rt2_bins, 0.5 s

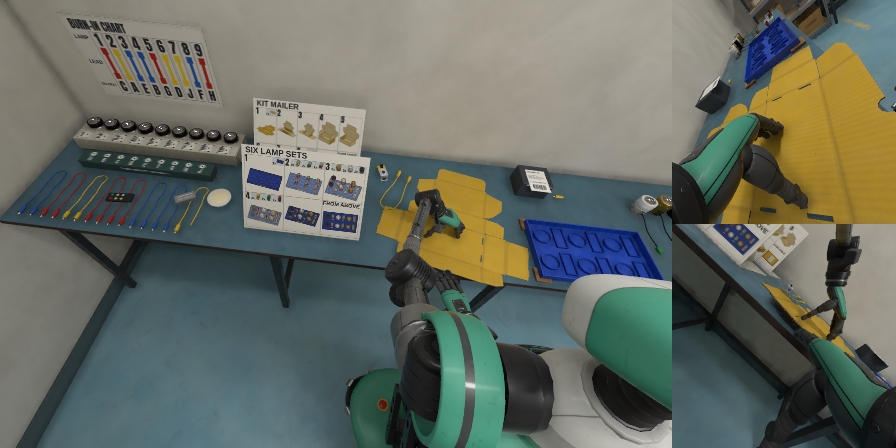R 345 50 769, 30 8 -95, 92 25 31, 96, tips 15 -37 106, 26 139 101, 4 148 107, -17 141 102, -37 121 87. L 590 35 816, 0 -2 -100, -17 99 -2, 96, tips 15 12 123, 21 -106 124, 5 -106 125, -13 -107 122, -28 -104 102. Base. Camera -78 386 1746, 58 4 -82, 13 -99 5

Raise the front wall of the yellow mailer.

0 128 128 128 128 128 128 0 128 128 128 128 128 128 128 128 128 128 128 128 128 128 128 128 128 122 128 128 128 0 128 128 128 128 128 128 128 128 128 128 128 128 128 128 128 128 128 128
